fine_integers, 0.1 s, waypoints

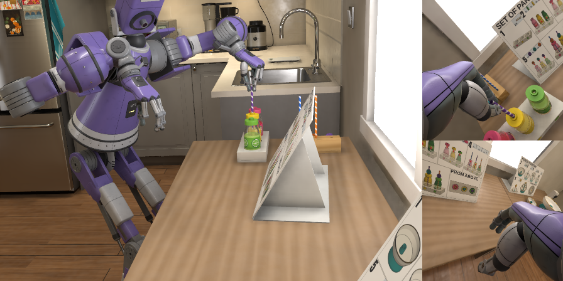R 405 -289 227, -1 0 -100, 97 -24 -1, 67, tips 15 6 125, 24 88 126, 7 88 125, -10 40 66. L 437 216 238, 0 0 -100, -99 -16 0, 0, tips 15 -34 124, 17 -52 126, 6 -46 62, -11 -43 56. Base. Camera 1312 -1229 548, -57 77 -28, 81 58 -6
40527,-28864,22670,-24647,-19365,57,6655,1515,618,12463,2353,8772,12558,673,8774,12533,-988,4026,6586,43716,21565,23849,23942,-20290,9,0,1513,-3437,12446,1655,-5162,12553,630,-4554,6232,-1059,-4273,5587,0,0,0

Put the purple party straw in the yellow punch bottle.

40506,-28866,22663,-24623,-19420,88,6771,1548,532,12458,2352,8759,12559,677,8771,12535,-989,4025,6596,43619,21542,23249,23950,-20290,11,0,1705,-4564,12105,1677,-4745,12336,632,-4556,6223,-1063,-4280,5589,15,-50,0
